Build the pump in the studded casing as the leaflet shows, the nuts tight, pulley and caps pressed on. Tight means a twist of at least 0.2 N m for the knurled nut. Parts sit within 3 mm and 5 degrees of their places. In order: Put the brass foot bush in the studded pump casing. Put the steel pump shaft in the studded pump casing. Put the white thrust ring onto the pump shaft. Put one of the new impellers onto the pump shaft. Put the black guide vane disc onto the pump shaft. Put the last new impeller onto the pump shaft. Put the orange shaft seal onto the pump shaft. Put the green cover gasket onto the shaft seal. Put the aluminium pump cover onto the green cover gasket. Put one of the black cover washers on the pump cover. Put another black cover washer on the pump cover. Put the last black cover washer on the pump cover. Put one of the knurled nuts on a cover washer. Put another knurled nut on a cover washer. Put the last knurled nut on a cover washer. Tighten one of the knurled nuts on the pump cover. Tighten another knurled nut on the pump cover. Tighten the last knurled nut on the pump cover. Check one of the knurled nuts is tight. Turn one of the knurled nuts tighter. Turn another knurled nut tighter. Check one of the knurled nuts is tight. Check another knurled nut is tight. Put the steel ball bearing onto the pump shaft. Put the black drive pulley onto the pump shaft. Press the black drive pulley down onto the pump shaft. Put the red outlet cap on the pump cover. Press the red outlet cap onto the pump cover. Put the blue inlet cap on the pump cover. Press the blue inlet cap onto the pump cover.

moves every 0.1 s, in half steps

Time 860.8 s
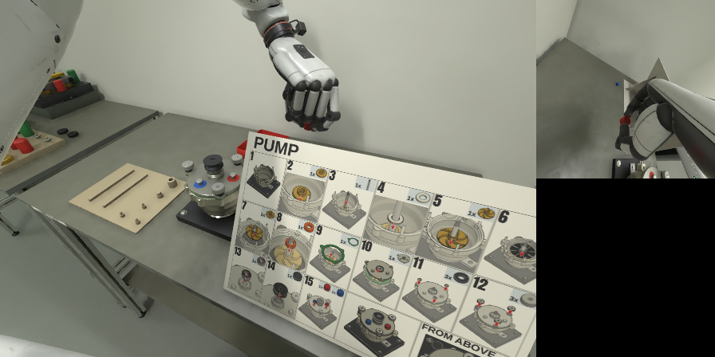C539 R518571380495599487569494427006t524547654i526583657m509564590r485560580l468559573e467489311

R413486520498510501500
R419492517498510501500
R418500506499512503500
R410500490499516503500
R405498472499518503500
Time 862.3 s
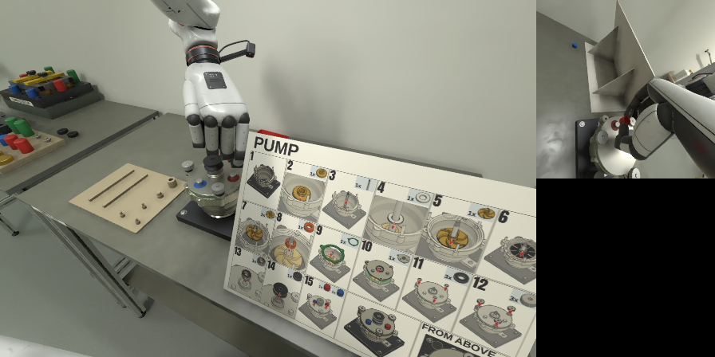C539 R476578357491599488543494410006t526546654i526583656m509565589r486561579l468559572e452472299

R498522492
R498518492
R499514494
R500510496
R501506497
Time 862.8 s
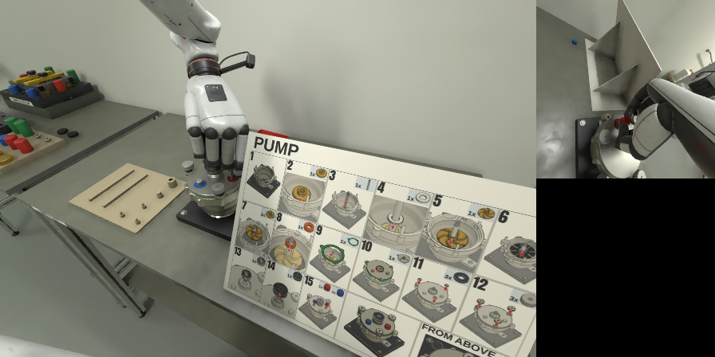C539 R476583356491599488543493410006t526546654i526583656m509565589r486561579l468559572e452473300

hold
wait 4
R502498499
hold
hold
hold
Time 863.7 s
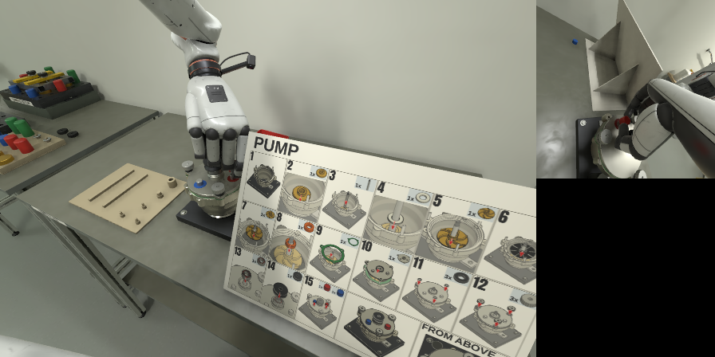C539 R476583356491599488543493410006t526546654i526583656m509565589r486561579l468559572e452473300

R500502496t500505498
R500504496
R500504496
R500502496
R500502496
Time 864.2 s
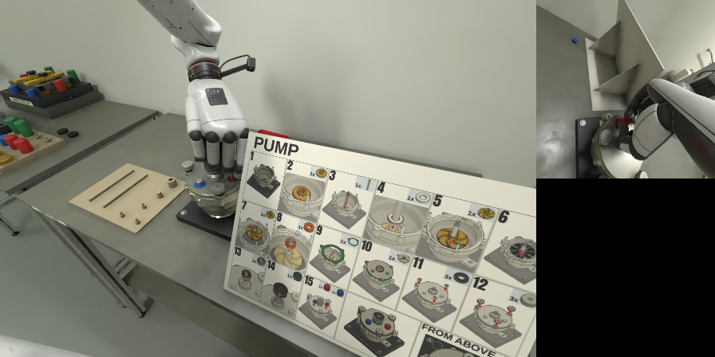C539 R476584355491599488543493410006t525547654i526583656m509565589r486561579l468559572e452473300

R499502498
hold
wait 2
R501500497
hold
R501502497
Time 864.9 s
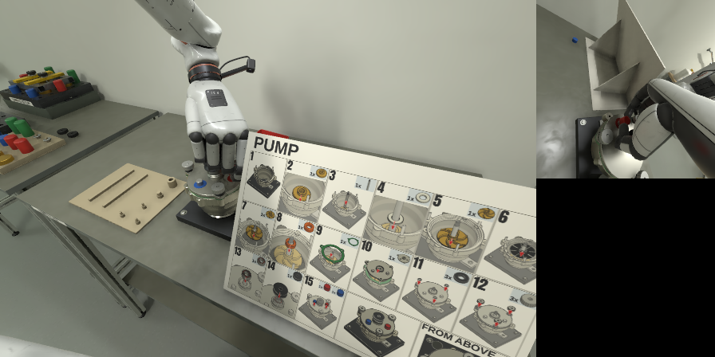C539 R476585355491599488543493410006t525547654i526583656m509565589r486561579l468559572e452473300

R501502497
R501504497
R499504498
R499504498t500506498
R499504498
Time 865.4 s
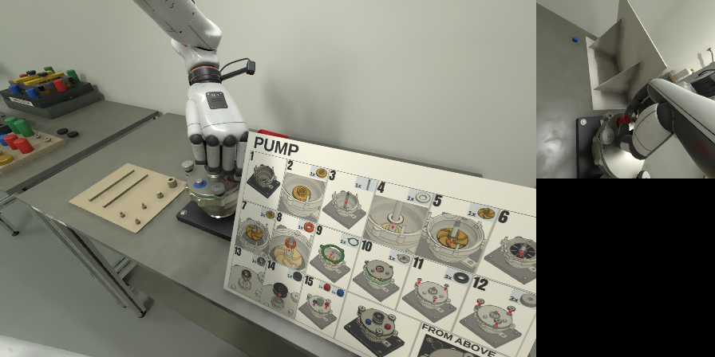C539 R476586355491599488543493410003t525549653i526581655m509565589r485561579l469559572e452474301

R501504497
R501504497i501495499
R501504497
R501502497t500504499
Rt500506499
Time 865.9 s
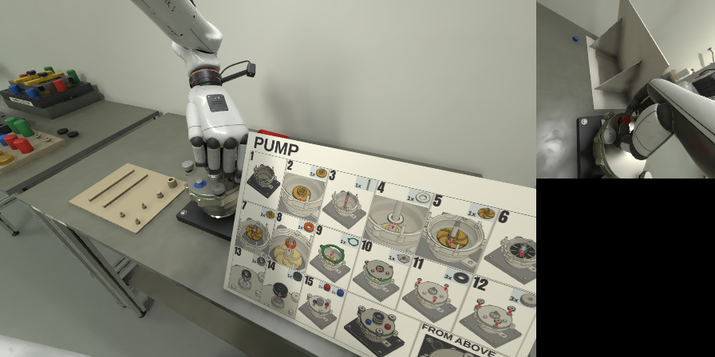C539 R476587355491599488543493410003t525549654i526581656m509565589r486561579l468559572e453474301

Ri500494497
R499500498
Rt501506498
hold
Ri501495498
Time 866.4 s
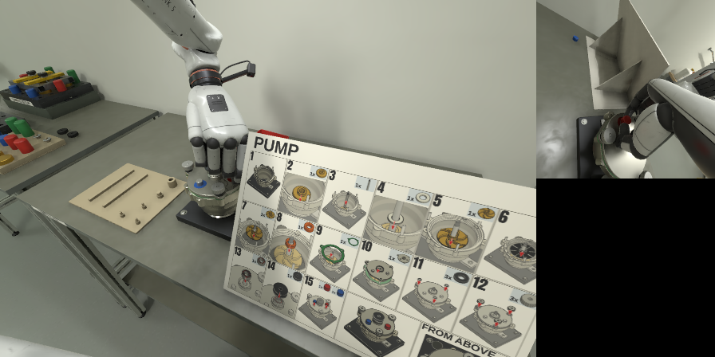C539 R476587355491599488543493410002t524549655i526580656m509565589r486561579l468559572e452474301

hold
hold
hold
hold
hold
hold
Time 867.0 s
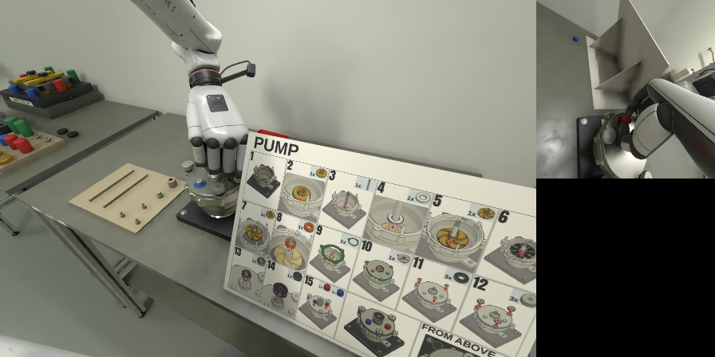C539 R476587355491599488543493410002t524549655i526580656m509565589r486561579l468559572e452474301

hold
hold
hold
hold
hold
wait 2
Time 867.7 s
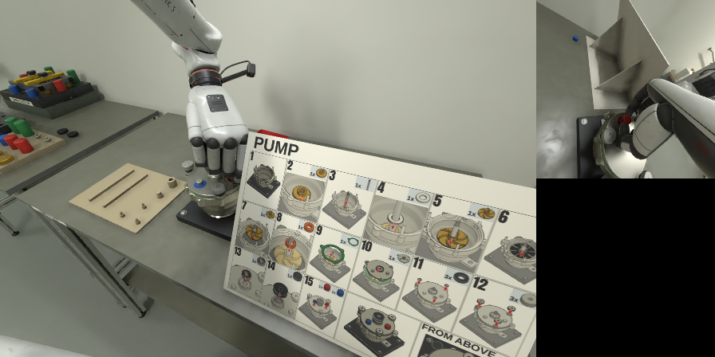C539 R476587355491599488543493410002t524549655i526580656m509565589r486561579l468559572e452474301

hold
hold
hold
hold
hold
hold
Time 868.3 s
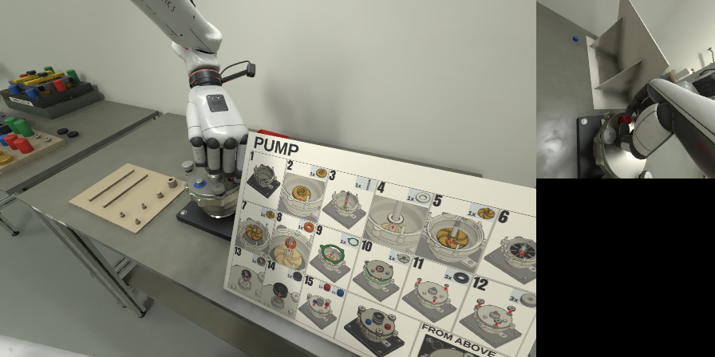C539 R476587355491599488543493410002t524549655i526580656m509565589r486561579l468559572e452474301

hold
hold
hold
hold
hold
hold
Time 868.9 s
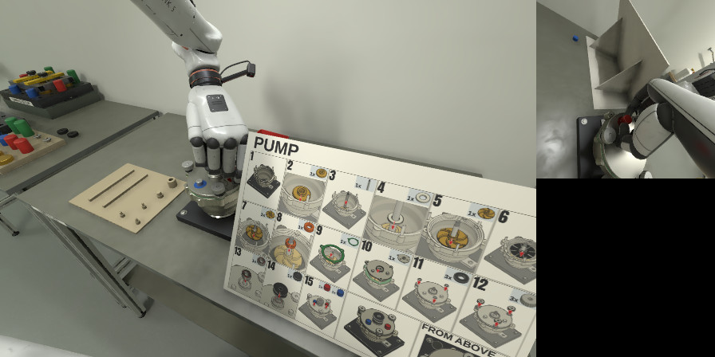C539 R476587355491599488543493410002t524549655i526580656m509565589r486561579l468559572e452474301

hold
hold
hold
hold
hold
hold
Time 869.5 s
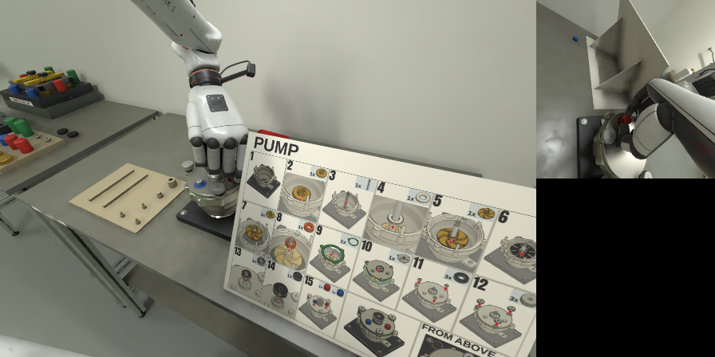C539 R476587355491599488543493410002t524549655i526580656m509565589r486561579l468559572e452474301

hold
hold
hold
hold
hold
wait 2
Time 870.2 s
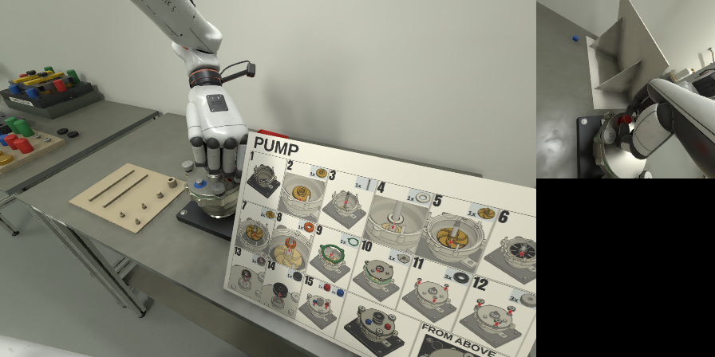C539 R476587355491599488543493410002t524549655i526580656m509565589r486561579l468559572e452474301

hold
hold
hold
hold
hold
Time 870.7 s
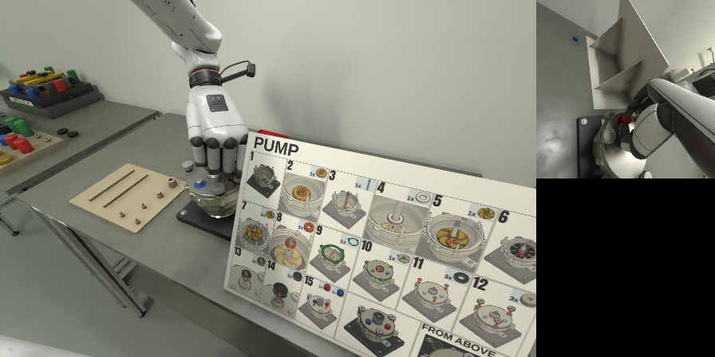C539 R476587355491599488543493410002t524549655i526580656m509565589r486561579l468559572e452474301

hold
hold
hold
hold
hold
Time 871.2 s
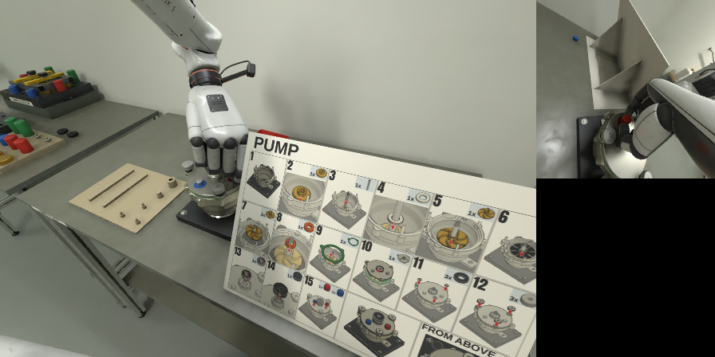C539 R476587355491599488543493410002t524549655i526580656m509565589r486561579l468559572e452474301

hold
hold
hold
hold
hold
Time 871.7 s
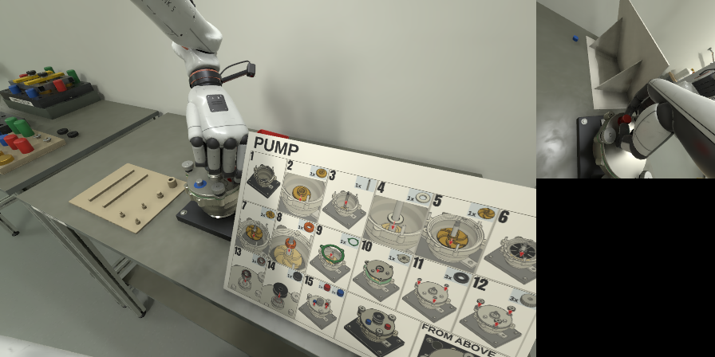C539 R476587355491599488543493410002t524549655i526580656m509565589r486561579l468559572e452474301

hold
hold
hold
hold
hold
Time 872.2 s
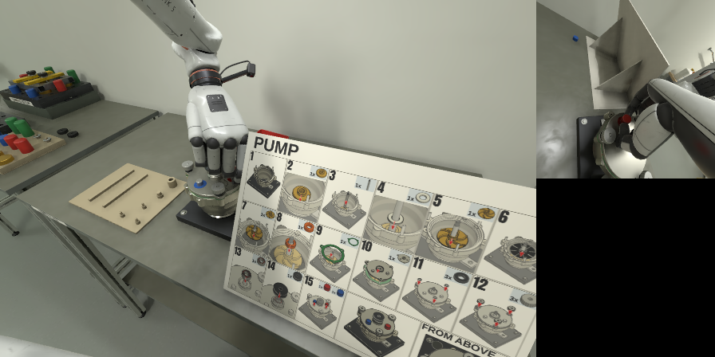C539 R476587355491599488543493410002t524549655i526580656m509565589r486561579l468559572e452474301

hold
hold
hold
hold
hold
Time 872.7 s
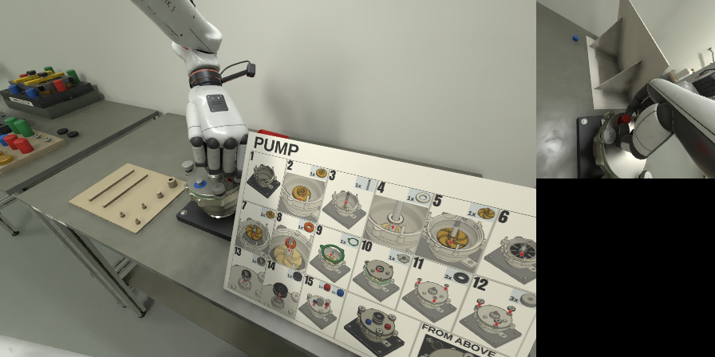C539 R476587355491599488543493410002t524549655i526580656m509565589r486561579l468559572e452474301

hold
hold
hold
hold
hold
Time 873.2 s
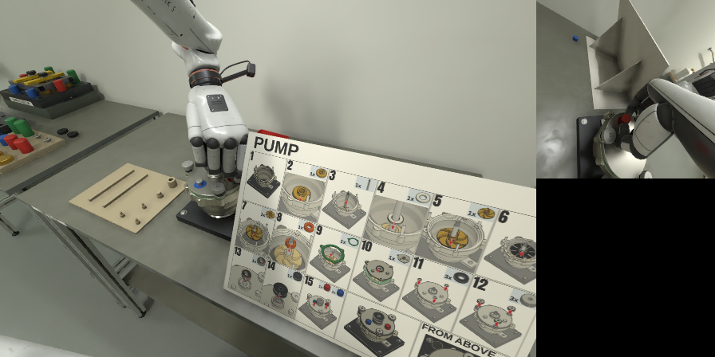C539 R476587355491599488543493410002t524549655i526580656m509565589r486561579l468559572e452474301

hold
hold
hold
hold
hold
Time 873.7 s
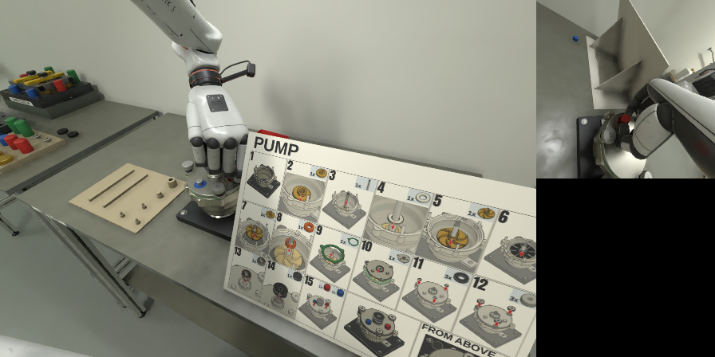C539 R476587355491599488543493410002t524549655i526580656m509565589r486561579l468559572e452474301

hold
hold
hold
hold
hold
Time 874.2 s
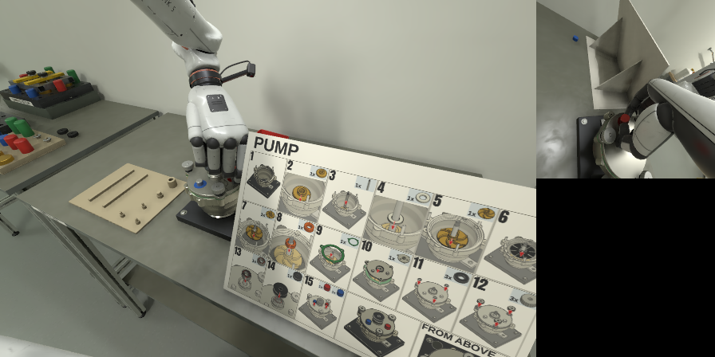C539 R476587355491599488543493410002t524549655i526580656m509565589r486561579l468559572e452474301

hold
hold
hold
hold
hold
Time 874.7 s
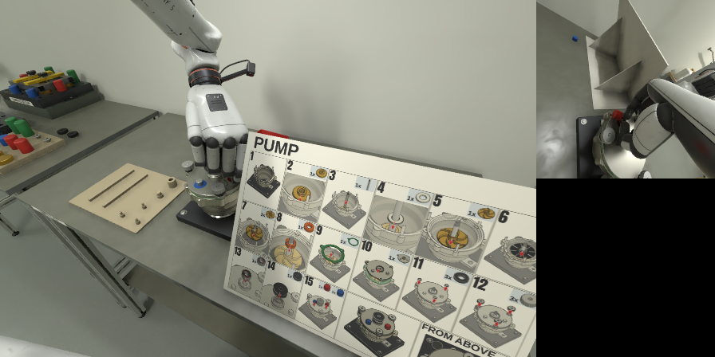C539 R476587355491599488543493410000t525551654i526579655m509565589r486561579l468559572e452474301

hold
hold
hold
hold
hold
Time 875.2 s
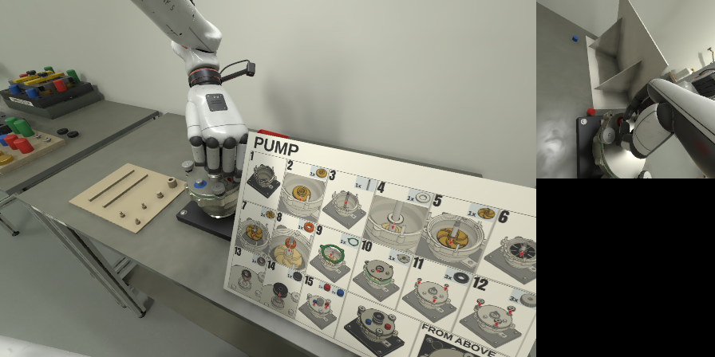C539 R476587355491599488543493410000t525551654i526579655m509565589r486561579l468559572e452474301

hold
hold
hold
hold
hold
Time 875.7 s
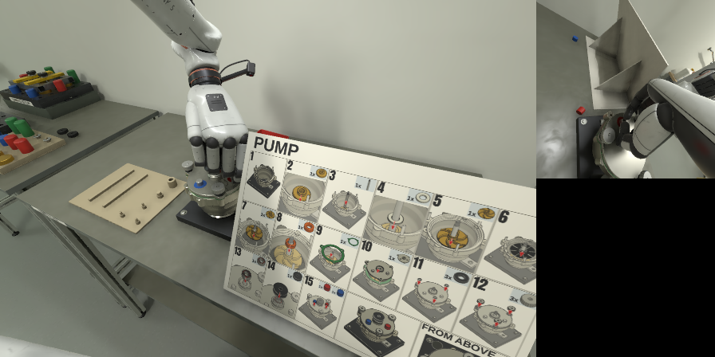C539 R476587355491599488543493410000t525551654i526579655m509565589r486561579l468559572e452474301

hold
hold
hold
hold
hold
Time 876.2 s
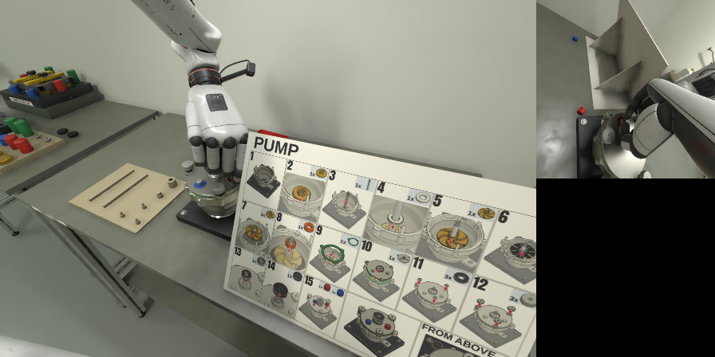C539 R476587355491599488543493410000t525551654i526579655m509565589r486561579l468559572e452474301

hold
hold
hold
hold
hold
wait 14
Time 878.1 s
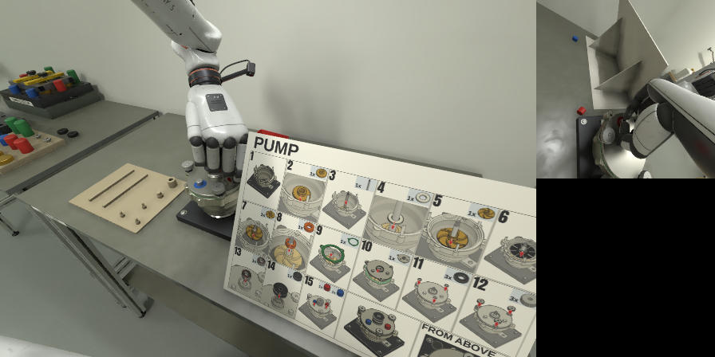C539 R476587355491599488543493410000t525551654i526579655m509565589r486561579l468559572e452474301

hold
hold
hold
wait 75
R501502497
Ri500496499
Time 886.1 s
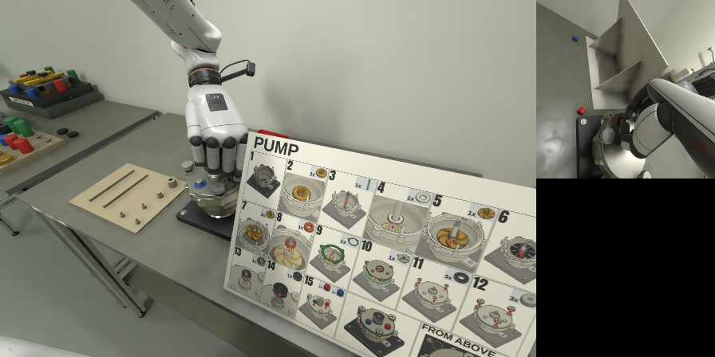C539 R476586355491599488543493410000t525551654i526579655m509565589r486561579l468559572e452474301

Rt500503499i500497499
R500502496m500499500
Ri500497499m500499501r500500501
Rm500499502l501500501
Ri500498500r500500502
